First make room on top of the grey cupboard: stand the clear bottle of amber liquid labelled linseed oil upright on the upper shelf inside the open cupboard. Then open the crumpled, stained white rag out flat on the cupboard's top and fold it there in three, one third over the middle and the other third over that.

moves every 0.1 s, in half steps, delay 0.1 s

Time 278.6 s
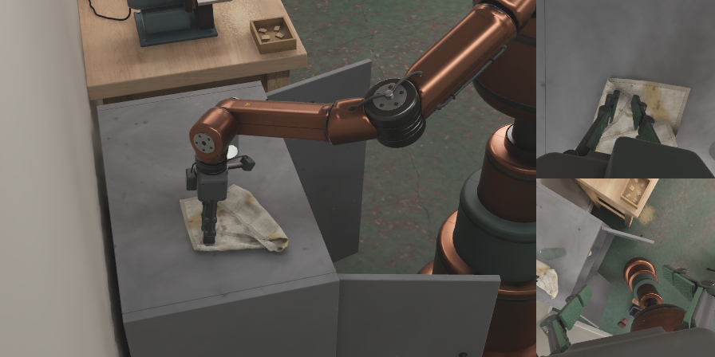C542 R543713702500600500553500585138e606665759 L461813562489599498485501599028e555728552

hold
hold
L502504501
hold
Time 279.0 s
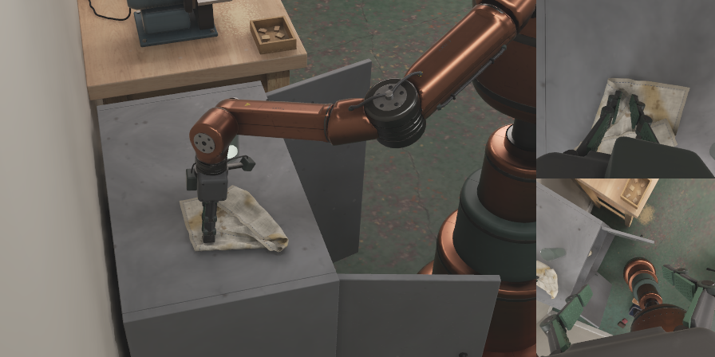C542 R543713702500600500553500585138e606665759 L461814562489599498485501599021e555728552

hold
hold
L500506500
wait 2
L502504501
hold
L502506501
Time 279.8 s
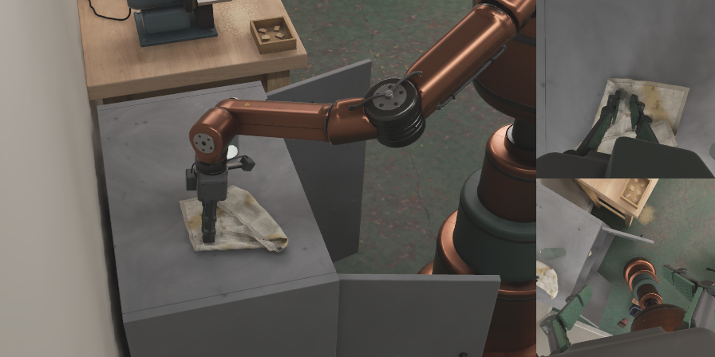C542 R543713702500600500553500585138e606665759 L461814562489599498485501599021e555728552

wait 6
L502504501
hold
L502506501
hold
hold
hold
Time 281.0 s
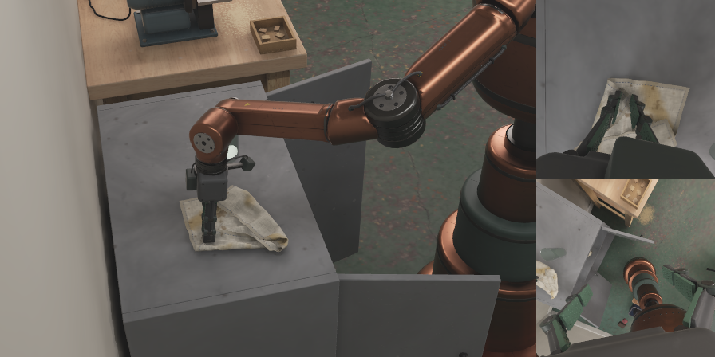C542 R543713702500600500553500585138e606665759 L461814562489599498485501599021e555729552

hold
hold
hold
L502504501
hold
L502506501
hold
hold
hold
hold
hold
hold
hold
L502504501
hold
L502506501
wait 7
L502504501
hold
L502506501502500501495
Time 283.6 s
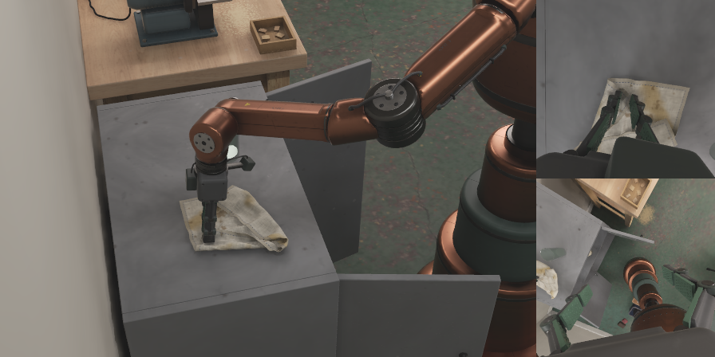C542 R543713702500600500553500585138e606665759 L461814562489599498485501599021e555729552

hold
hold
L502504501
hold
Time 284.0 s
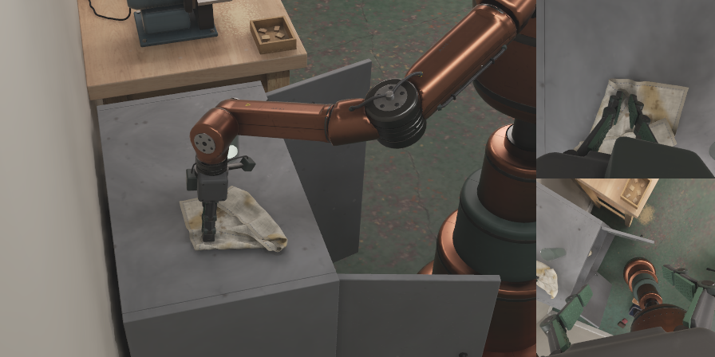C542 R543713702500600500553500585138e606665759 L461814562489599498485500599016e555729552

hold
L502506501
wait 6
L502504501
hold
L503506499
hold
hold
hold
hold
hold
L502506501
hold
hold
hold
hold
hold
L502504501
hold
L502506501
hold
hold
hold
hold
